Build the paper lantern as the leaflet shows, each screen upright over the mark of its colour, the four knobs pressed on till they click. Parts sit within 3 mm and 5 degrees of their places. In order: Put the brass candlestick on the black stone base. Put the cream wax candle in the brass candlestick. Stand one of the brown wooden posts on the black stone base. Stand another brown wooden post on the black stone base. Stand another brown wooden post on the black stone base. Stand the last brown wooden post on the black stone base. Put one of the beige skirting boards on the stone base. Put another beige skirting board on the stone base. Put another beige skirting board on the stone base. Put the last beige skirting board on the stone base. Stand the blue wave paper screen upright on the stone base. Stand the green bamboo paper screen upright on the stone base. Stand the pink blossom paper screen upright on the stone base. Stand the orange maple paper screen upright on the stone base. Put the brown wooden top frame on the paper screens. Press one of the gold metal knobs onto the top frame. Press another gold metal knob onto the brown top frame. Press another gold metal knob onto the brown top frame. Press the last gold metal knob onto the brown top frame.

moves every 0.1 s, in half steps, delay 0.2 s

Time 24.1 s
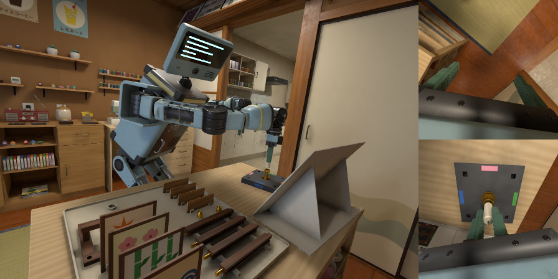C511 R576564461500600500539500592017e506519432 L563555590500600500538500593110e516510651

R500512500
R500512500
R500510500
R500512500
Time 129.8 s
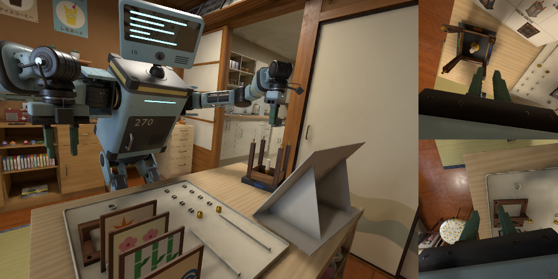C511 R409543364501600499567500574036e335504380 L568518449501600498440499420020e546492519

R500478500e502490501 L500480500e494492491
R500476500e503488499 L500478500e493492489
R500480500502500501500e502482501 L500482500e492488490
L500496500502500501500
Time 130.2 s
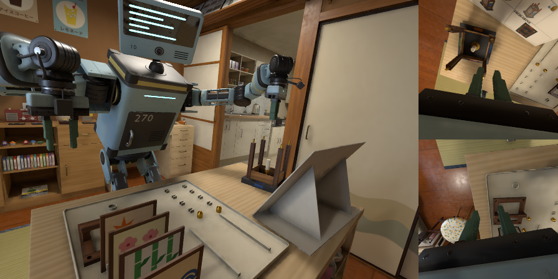C511 R409538364501600499567500574036e336501380 L568514449501600499440499420020e545490517

hold
hold
hold
hold
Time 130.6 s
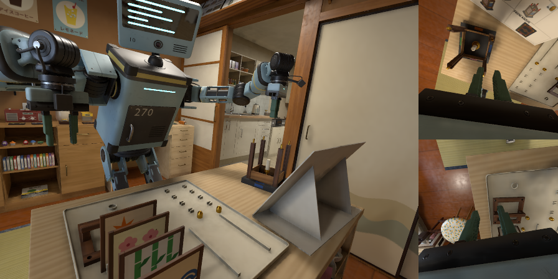C511 R409536364500600500567500574036e336498380 L568512449500600500440499420020e544489516

hold
R500500500 B500500506
B501501518
B501502533
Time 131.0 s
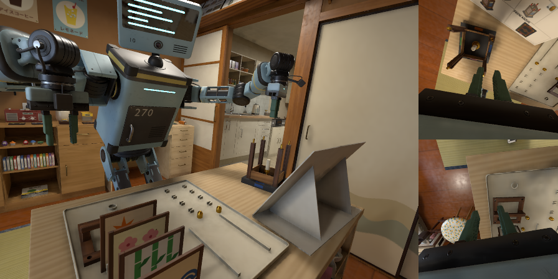C511 R409535364500600500567500574036e336498380 L568512449500600499440499420020e544489516

R502500501 B502503546
B502504556
B503505564
B503505570
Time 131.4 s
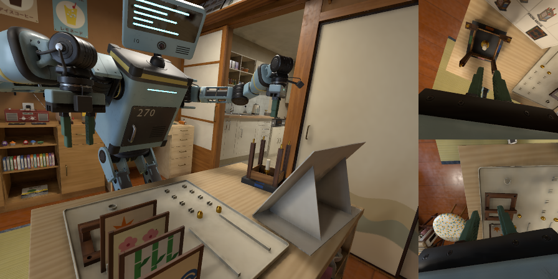C511 R423535365500600500560500580036e349498374 L573512463500600499447500415020e544489528

B503504573
B502504573
B502505571
B502505564
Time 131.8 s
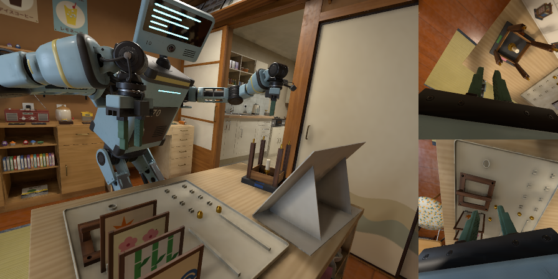C511 R454535371500600500542500591036e380498365 L581512498500600499466499406020e539489555

B502504556
B502502545
B502501533
B501501519
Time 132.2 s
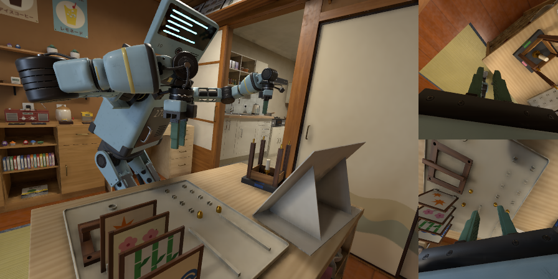C511 R482535384500600500523500597036e411498362 L582512533500600499485499401020e529489581

hold
L500500500
hold
hold
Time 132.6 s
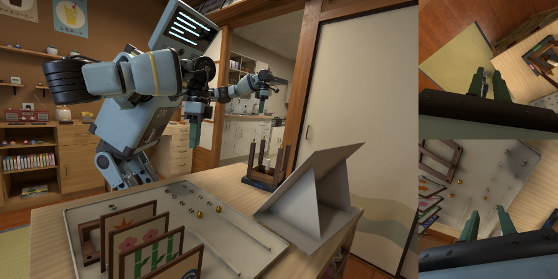C511 R491535388500600500517500599036e421498362 L581512544500600499491499400020e525489588

hold
hold
R500504477500492500494 L491504511500482500500e494496522
R499510448500484500500 L478508524500464500500e488490547
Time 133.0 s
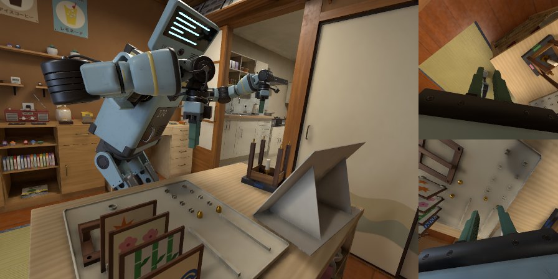C511 R491535388500600500517500599036e421498362 L581512544500600499491499400020e525489588

R498514419500476500500 L465514537500444500500e479482569
R499516401500470500500 L457518547500428500500e469474582
R499518390500466500500 L453520551499420502500e460474585
R500520385500464500500 L451522554499418502500e463494576
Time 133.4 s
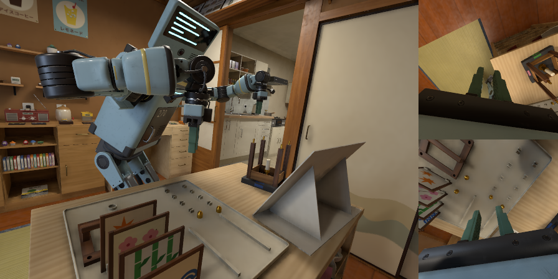C511 R491537378500600500506500600030e417495362 L576514548501600500516500401020e522487597

R500520385498464499500 L452522552499418502500e463506569
R502520386498466499500 L452524552499418502500
R503516384498466499500 L452516552500418500500
R500522385500464500500 L452522552501416503500
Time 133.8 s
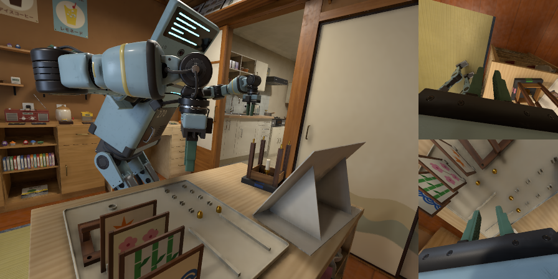C511 R490541354500600501480499598030e415494363 L566519560500600500570500428020e514485614

R503518384498464499500 L454520552499416502500
R502518386498466499500 L454522552499420502500
R503516399498470499500 L457518547500428500500e453504546
R504514413496474500500 L462516540502436501500e458500538
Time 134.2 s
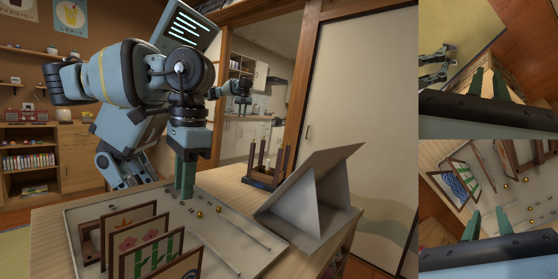C511 R490545328500600501455499589030e422500363 L556523571501600499598499482020e504488627

R504514428496476500500 L464516539501438503500
R502522450497482501500 L460518546499430502500
R503524472497490501500 L455520550500422500500
R504514486 L452522552500418500500
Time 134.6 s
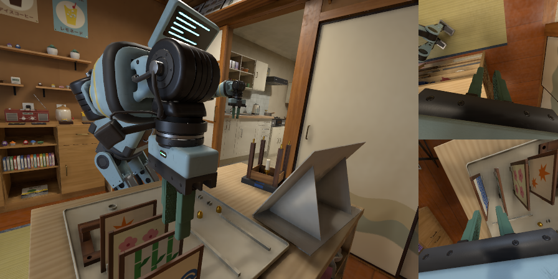C511 R489549309501600501438500578030e437505365 L547527580500600500594500533020e495489636

L452520552500418500500
L453520551499420502500
R500500500 L459518545499428502500
L466514536502444501500
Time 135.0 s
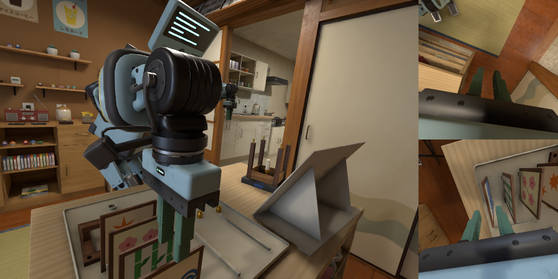C511 R490552305500600500434500575030e443504366 L537531592501600500559500581020e481491644

L479508522502464501500
L491504511500482500500
hold
hold
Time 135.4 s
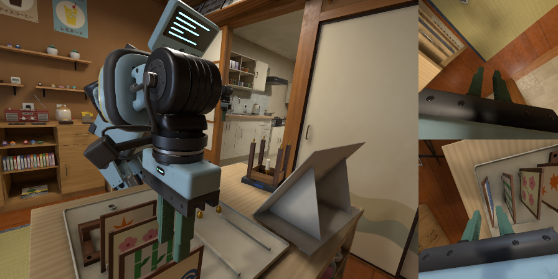C511 R490552305500600500434500575030e442505366 L530534599500600500520500598020e471492649

R496524507502502501500
R495546511
R495554509500502500500
R498546503
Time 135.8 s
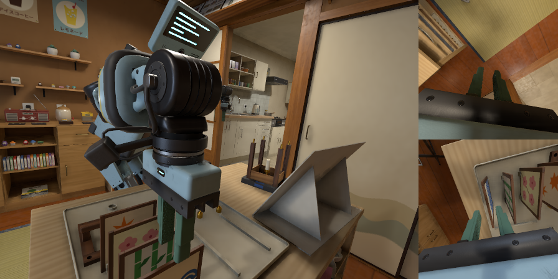C511 R490554306500600500435500576030e442505366 L529535600500600500518500598020e470492649

R500528500
hold
R500500500
R499500502500500500470
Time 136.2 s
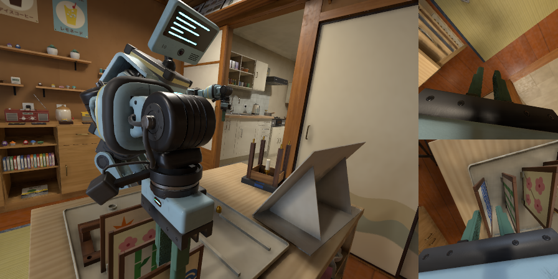C511 R489563307500600500435500576030e440509366 L529535600500600500518500598020e470492649

hold
hold
hold
hold
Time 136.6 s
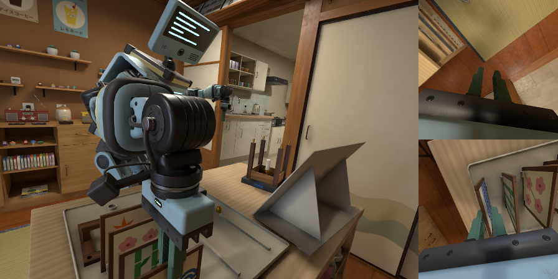C511 R489563307500600500435500576008e439509366 L529535600500600500518500598020e470492649

hold
R500472500
R500442500
R500412500
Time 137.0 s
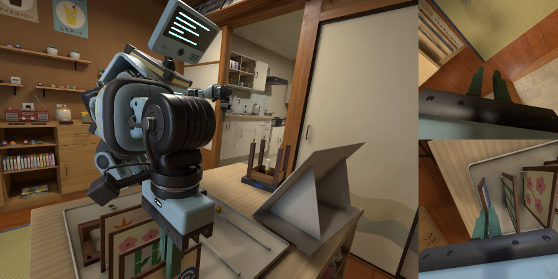C511 R489563307500600500435500576004e439509366 L529535600500600500518500598020e470492649

R502392504500502500500
R511384516500506500500
R519390535499510502500
R532410559499516502500e501478498
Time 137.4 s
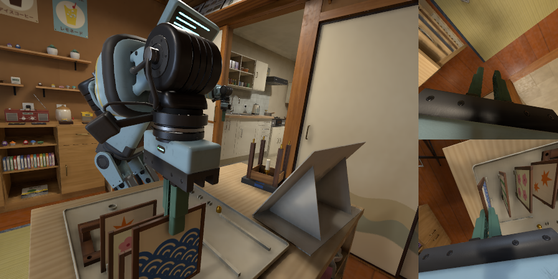C511 R490543308500600500436500577004e440503365 L529535600500600500518500598020e470492649

R543430580500522500500e501490498
R550448594503524499500e500490500
R555458602503526499500e503478499
R556462604503528499500e509472501
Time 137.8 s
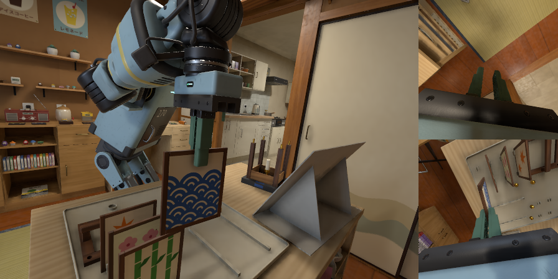C511 R497524322500600499447501585004e440499365 L529535600500600500518500598020e470492649

R556464604503528499500e518472504
R556466604502528501500e528472508
R556466604502528501500e533468511
R558468605501528498500e541470513
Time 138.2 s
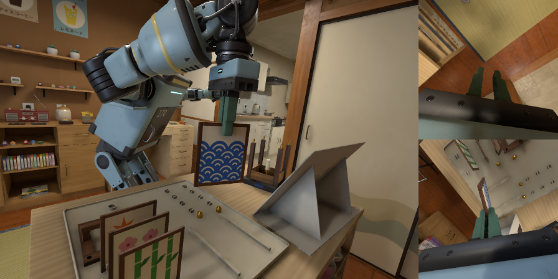C511 R509516343500600499466501594004e442494365 L529534600500600500518500598020e470492649

R558470605501528498500e548470518
R556476604502528501500e552474522
R556478604500528500500e553468525
R556482607501528498500e550458530 Le499500502
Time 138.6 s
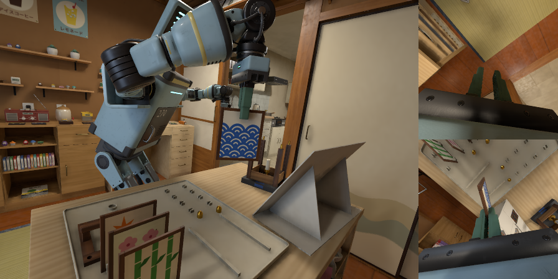C511 R521509366500600500486500599004e451487368 L529535600500600500518500598020e470492649

R556486607501528498500e546446535
R556490604500530500500e552454541
R556492604500530500500e558468547
R558498605503528499500
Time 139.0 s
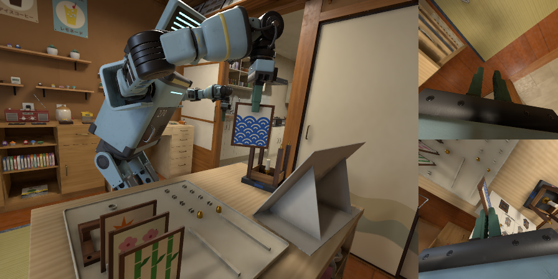C511 R534505389500600499508501600004e462478375 L529535600500600500518500598020e470492649

R559502606501530498500
R558504605500530500500
R556504607500528500500e563486574
R556504607501528498500
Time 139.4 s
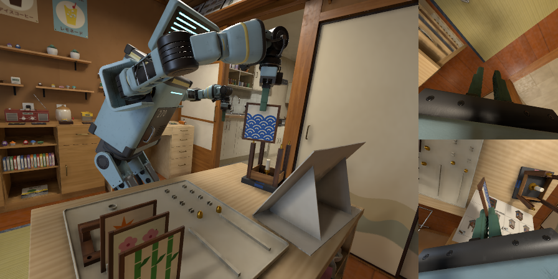C511 R547505412500600500530500595004e476473386 L529535600500600500518500598020e470492649

R558504605499528497500
R556506604501528498500
R553508598500526500500
R540512573498520499500
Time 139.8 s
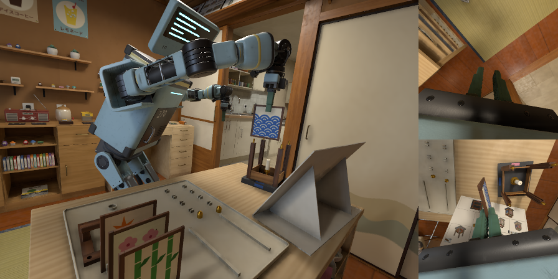C511 R559506435500600500550500587004e490471404 L529534600500600500518500598020e470493649

R524516545499512497500
R510510518501506498500
hold
R500500500
